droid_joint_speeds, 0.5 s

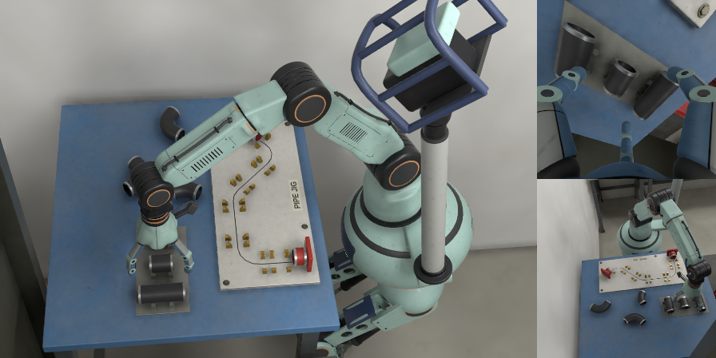R joints -19 26 82 -4 62 -70, 510 171 932, 0 0 -100, 0 100 0, 122, tips 0 -69 147, 60 35 147, -60 35 147. Torso joints 187. Camera 437 1238 2453, -10 -64 -76, -99 11 4

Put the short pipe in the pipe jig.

[0.00, 0.03, 0.02, 0.00, -0.05, 0.00, 0.30, 0.000, 0.027, 0.000, -0.020, -0.012, -0.001, 0.020, -0.012, -0.001, 0.000]
